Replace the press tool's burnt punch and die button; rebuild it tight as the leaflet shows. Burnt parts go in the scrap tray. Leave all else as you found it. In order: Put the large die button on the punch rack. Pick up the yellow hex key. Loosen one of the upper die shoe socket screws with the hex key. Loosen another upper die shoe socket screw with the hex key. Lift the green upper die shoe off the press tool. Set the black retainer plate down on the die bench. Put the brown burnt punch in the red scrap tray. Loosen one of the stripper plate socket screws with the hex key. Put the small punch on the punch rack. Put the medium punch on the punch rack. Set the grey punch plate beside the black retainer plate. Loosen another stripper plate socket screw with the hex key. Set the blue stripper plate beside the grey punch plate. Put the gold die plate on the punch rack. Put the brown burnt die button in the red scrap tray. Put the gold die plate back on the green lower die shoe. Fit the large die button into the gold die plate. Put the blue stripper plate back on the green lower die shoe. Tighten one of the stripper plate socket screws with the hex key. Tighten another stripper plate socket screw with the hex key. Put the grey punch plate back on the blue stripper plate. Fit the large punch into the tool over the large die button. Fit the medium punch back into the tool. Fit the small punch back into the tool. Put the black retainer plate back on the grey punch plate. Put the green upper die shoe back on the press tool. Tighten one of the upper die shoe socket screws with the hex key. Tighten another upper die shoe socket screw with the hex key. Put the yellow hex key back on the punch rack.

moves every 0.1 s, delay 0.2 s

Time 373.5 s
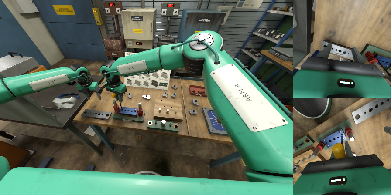C546 R460615354500600501406499535019e544531323 L409627367500600499600500503068e358556291 E503546

R501499498500449500500
R501499498501449501500
R501499498501449501500
R501498499500449501500
R501499499500449500500
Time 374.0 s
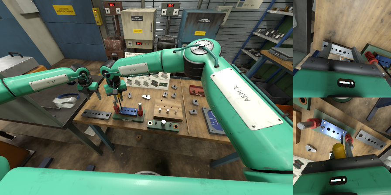C546 R460615353500600501416500445019e546536325 L409627367500600499600500503068e358556291 E503546

R501499499501449500500
R500499499501449501500
R501499498500449500500e499508501
R502499499500449500500
R501498499501448501500
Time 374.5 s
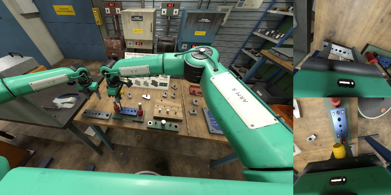C546 R460615353499600501496501400019e548542326 L409627367500600499600500503068e358556291 E503546

R501499499501448501500
R501500499501449500500
R501499499500449500500
R501499499500449500500
R502499498501449500500e499503500
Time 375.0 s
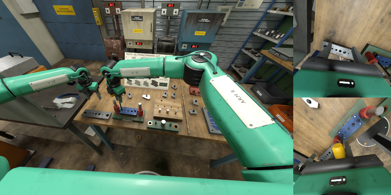C546 R460616353499600501579501439019e549545327 L408627367500600499600500503068e358556291 E503546

R501499498501448500500
R501498499501448500500
R501499499500452500500
R501500499500470500500
R501499499500489500500
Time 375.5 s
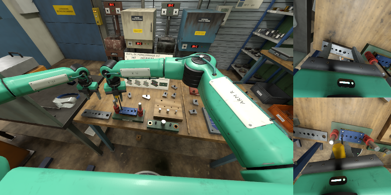C546 R460615353500600501596500529019e549547327 L409627367500600500600500503068e358556291 E503546

hold
hold
R501503498
R502507499
R501506499
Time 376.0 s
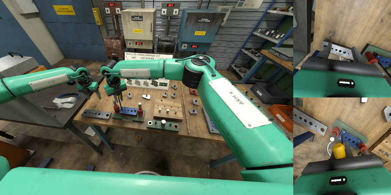C546 R460615353500600501585500553019e549549327 L408627367500600500600500503068e358556291 E503546

hold
hold
R501499499500522500500
R502500499500545500500
R502500499500555500500
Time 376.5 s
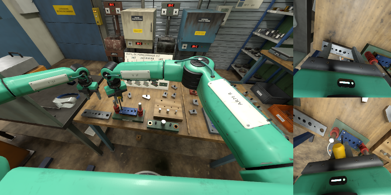C546 R460618353500600501585500553019e549550327 L408627367500600499600500503068e358556291 E503546

R501500499500556500500
R501500499499555500500
R501500499499555500500e496495499
R501500499500556500500
R501500499500556500500
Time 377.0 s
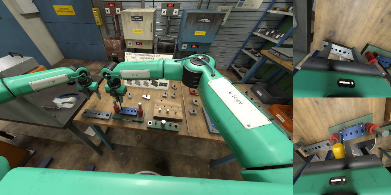C546 R460618354500600501593500464019e548548327 L408627367500600500600500503068e358556292 E503546

R501500499500555500500
R501500499500555500500
R501500499500555500500
R501500499500556500500
R501500499500556500500e494492498
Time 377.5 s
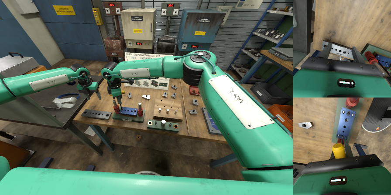C546 R460618354500600501517501402019e548544327 L408628367500600499600500503068e358556292 E503546

R500500499500556500500
R500500499500556500500
R500500499500555500500
R501500499500555500500
R501500499500556500500
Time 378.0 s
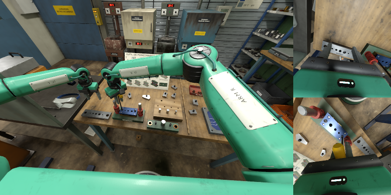C546 R460618354500600501424500435019e546540326 L408628367500600500600500503068e358556292 E503546

R501500499500556500500
R501500499500555500500e492490496
R501501499500556500500
R501501499500556499500
R501501499500555499500
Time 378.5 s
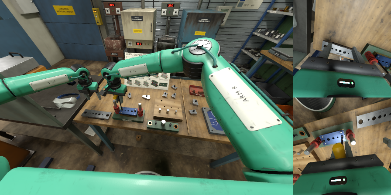C546 R460618354499600500405499531019e544534324 L408628367500600499600500503068e358556292 E503546

R501501499500555499500
R501501499499556500500
R501501499499552500500
R501501498500532500500
R501501498500512500500
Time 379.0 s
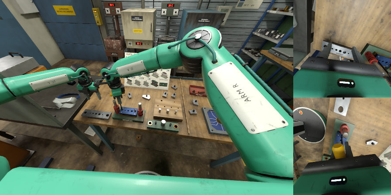C546 R460618354500600501477499597019e541528321 L408627367500600500600500503068e358556292 E503546

R501501498500502500500
hold
R501500499500498500500
R501495499500493500500
R501490498500486500500
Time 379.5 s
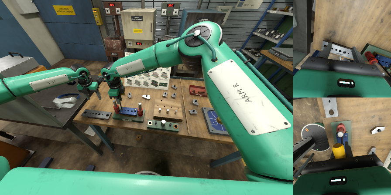C546 R460618354500600501507499600019e539526320 L408627367500600499600500503068e358556292 E503546

R501490498500470500500
R501495498501454501500
R501499499501447501500
R501499499501446500500
R501499499501446500500
